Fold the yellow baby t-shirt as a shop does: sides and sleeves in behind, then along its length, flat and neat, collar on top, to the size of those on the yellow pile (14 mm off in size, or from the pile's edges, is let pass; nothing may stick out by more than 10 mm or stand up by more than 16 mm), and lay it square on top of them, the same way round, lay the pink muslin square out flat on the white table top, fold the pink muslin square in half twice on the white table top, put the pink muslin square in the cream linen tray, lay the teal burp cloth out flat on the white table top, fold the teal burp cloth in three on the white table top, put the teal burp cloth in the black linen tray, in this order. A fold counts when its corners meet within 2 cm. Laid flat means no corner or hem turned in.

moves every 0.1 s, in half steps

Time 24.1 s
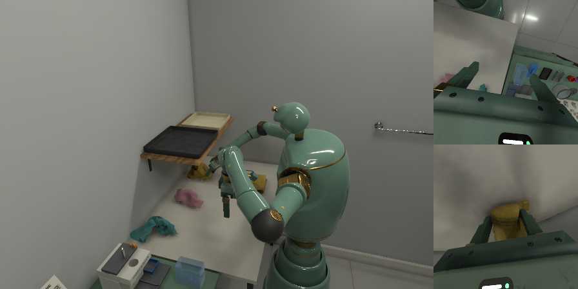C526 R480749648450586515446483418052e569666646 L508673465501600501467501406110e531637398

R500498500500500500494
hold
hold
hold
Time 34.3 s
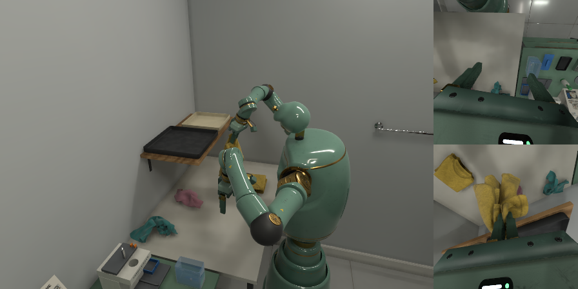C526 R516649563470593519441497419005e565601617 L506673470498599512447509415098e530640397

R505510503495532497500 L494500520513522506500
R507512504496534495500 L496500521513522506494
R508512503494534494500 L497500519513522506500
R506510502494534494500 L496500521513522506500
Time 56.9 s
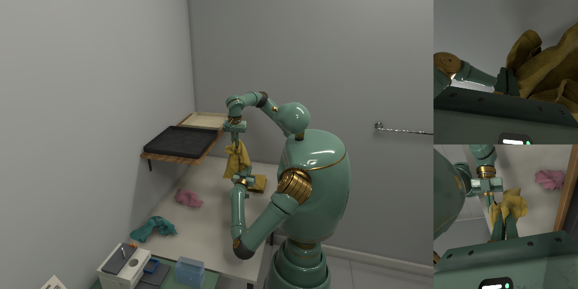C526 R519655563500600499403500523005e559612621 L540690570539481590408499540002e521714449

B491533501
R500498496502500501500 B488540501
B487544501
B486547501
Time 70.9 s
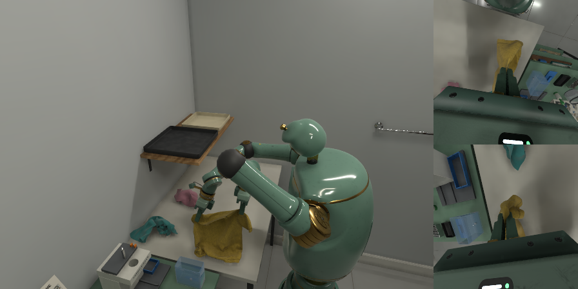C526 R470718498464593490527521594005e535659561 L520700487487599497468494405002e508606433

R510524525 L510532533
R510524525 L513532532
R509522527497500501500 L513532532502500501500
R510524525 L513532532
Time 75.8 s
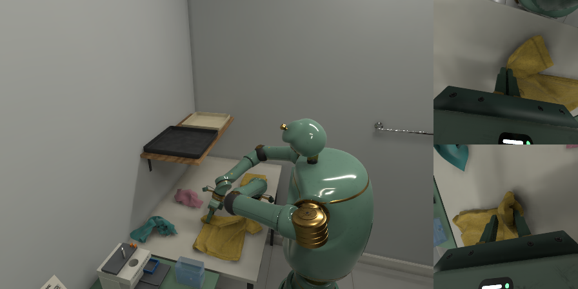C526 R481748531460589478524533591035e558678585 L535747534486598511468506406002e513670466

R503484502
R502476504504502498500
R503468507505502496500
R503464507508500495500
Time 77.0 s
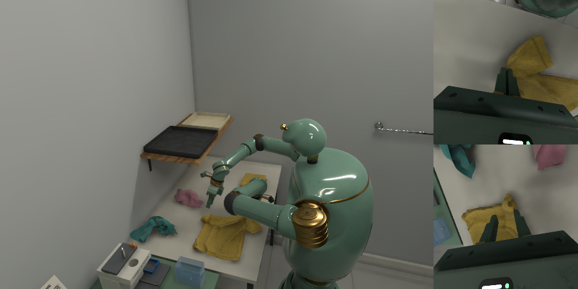C526 R483726535469595492529517594035e554662586 L535747534486598511468506406002e513670466

R502482501
R502492501501500498500
hold
hold
hold
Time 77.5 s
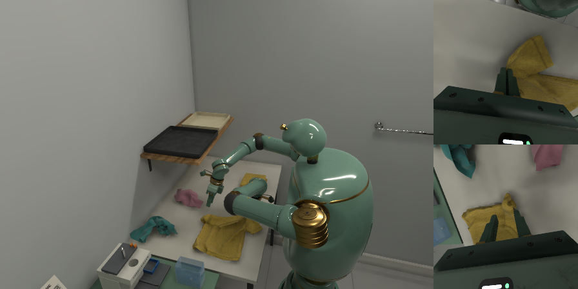C526 R483725536470595493529516594035e554660586 L535747534486598511468506406002e513670466

R499506494502500497497
R499514487504500491500
R498520484506500487500
R498524482507500485500
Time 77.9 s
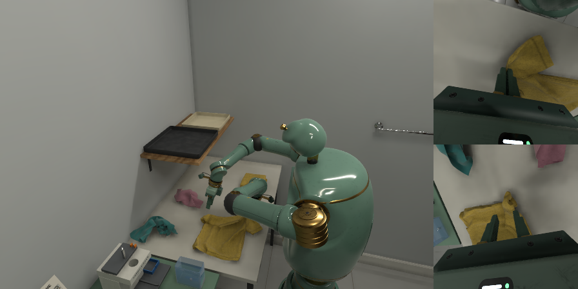C526 R482728534475597495530512595032e550661582 L535747534486598511468506406002e513670466

R498526482506500483500
R499526480507500481500
R498526482508500484500
R496526483506500487500
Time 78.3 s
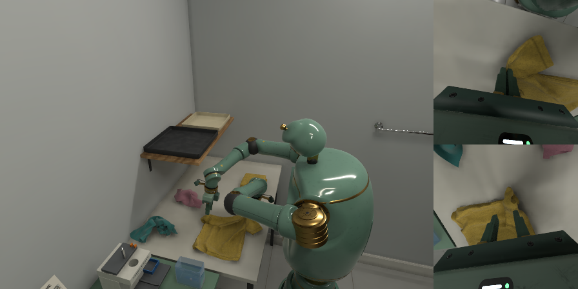C526 R482733530487599500530504595032e543662574 L535747534486598511468506406002e513670466

R499528487504500491500
R498526492503500492500
R500524496
R501526498
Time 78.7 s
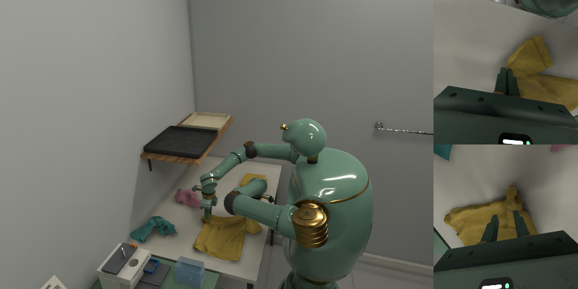C526 R481739528494600502531499595032e540664569 L535747534486598511468506406002e513670466

R502526501
R502526501
R502526501
R502524501
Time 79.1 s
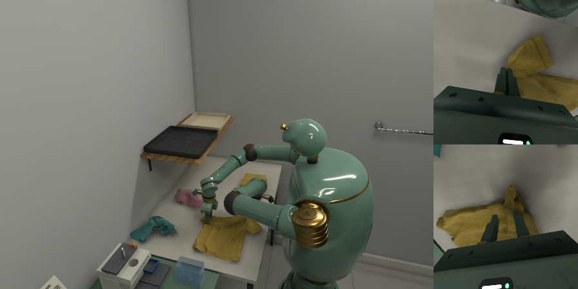C526 R481745528494600503531499595032e540668568 L535747534486598511468506406002e513670466

R502518501
R502514501
hold
hold
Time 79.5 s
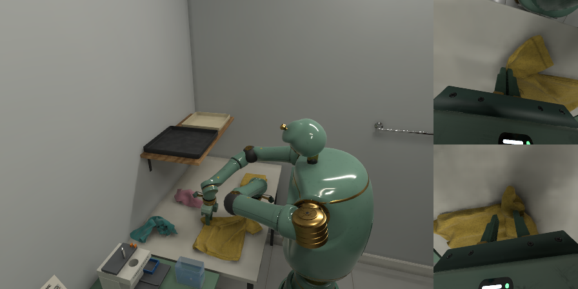C526 R481749528494600503531499595032e540670567 L535747534486598511468506406002e513670466

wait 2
R500500500
R500502500
R501506498
R501506498
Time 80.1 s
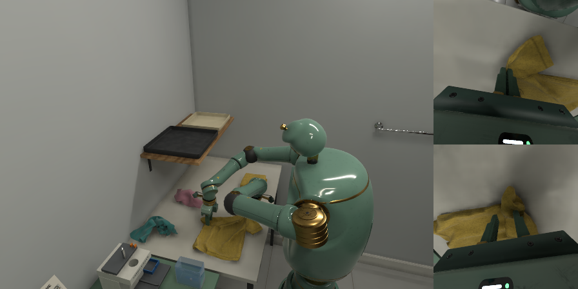C526 R481749528494600503531500595032e540670567 L535747534486598511468506406002e513670466

R503506499
R502506501
R500506500
R501506498
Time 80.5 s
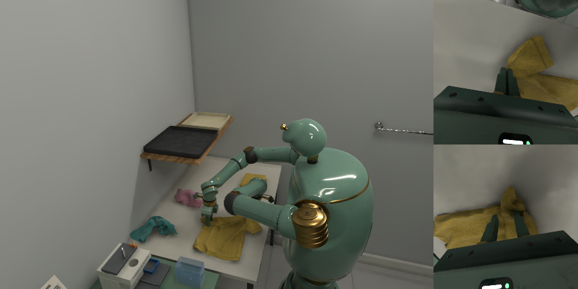C526 R481750529494600503531499595032e540671567 L535747534486598511468506406002e513670466

R501508498
R500508500
R500506500
R500506500
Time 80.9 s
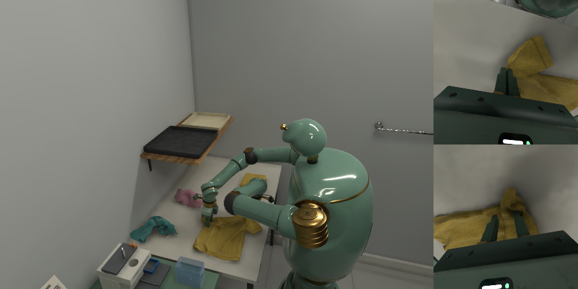C526 R481752528494600503531499595032e540672567 L535747534486598511468506406002e513670466

R503508499
R501498498
hold
hold
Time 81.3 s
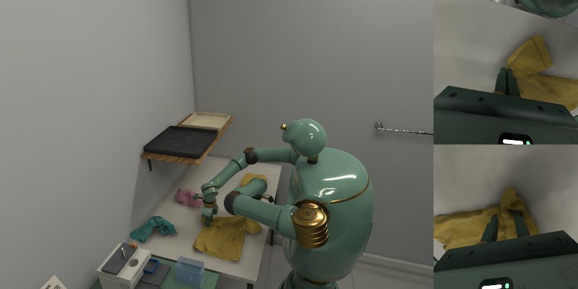C526 R481752528494600503531499595032e540672566 L535747534486598511468506406002e513670466

hold
hold
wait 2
R502500501500500500493
hold
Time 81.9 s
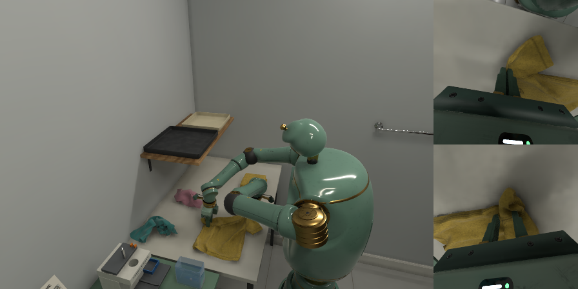C526 R481752528494600503531499595025e540672567 L535747534486598511468506406002e513670466

R501502498
hold
R501502498500500500497
R500500500
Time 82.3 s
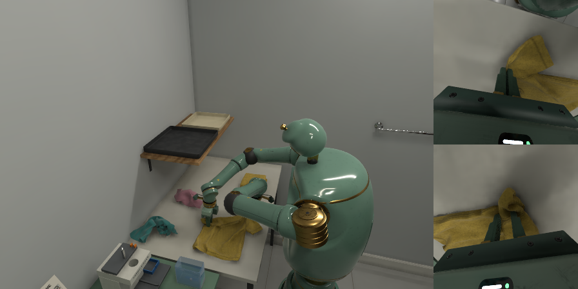C526 R482752528494600503531499595022e540672566 L535747534486598511468506406002e513670466

hold
R500502500
R501502498500500500495
hold
hold
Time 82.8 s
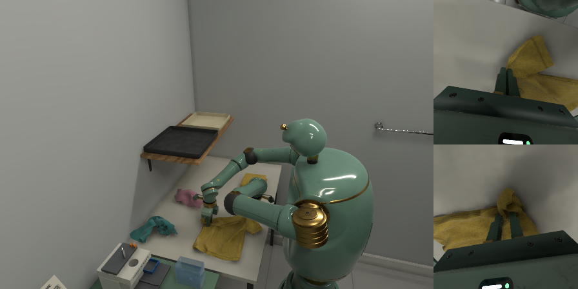C526 R482752528494600503531499595017e540672566 L535747534486598511468506406002e513670466

R500502500
R500502500500500500495
hold
hold
hold
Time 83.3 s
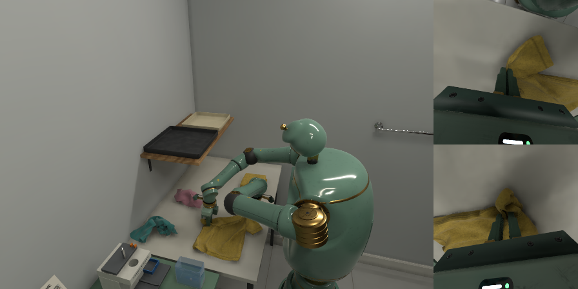C526 R481752528494600503531499595012e540672566 L535747534486598511468506406002e513670466

R501502498498500499497
R501502498498500499505
R501502498499500502515
hold
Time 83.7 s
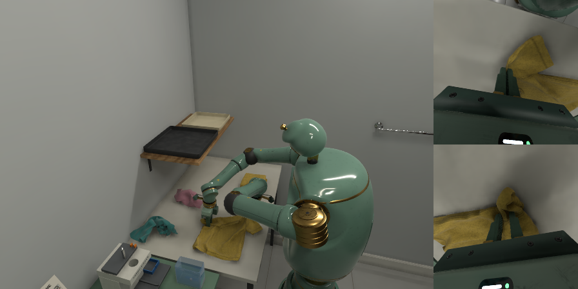C526 R481753528493600503531499595024e540672566 L535747534486598511468506406002e513670466

R500502500500500500492
hold
hold
R503502499500500500497
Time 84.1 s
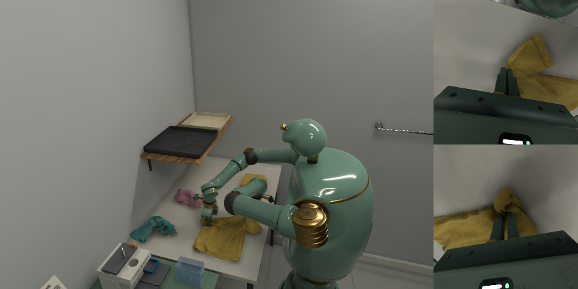C526 R481753528494600503531499595008e540672566 L535747534486598511468506406002e513670466

hold
R501502498500500500503
R501502498498500499495
hold
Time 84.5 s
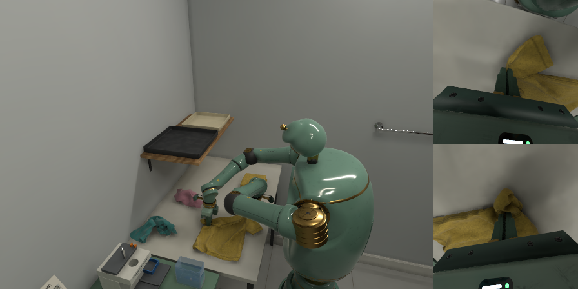C526 R481753528494600503531499595003e540672566 L535747534486598511468506406002e513670466

R502502501500500500500
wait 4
R501502498
hold
hold
hold
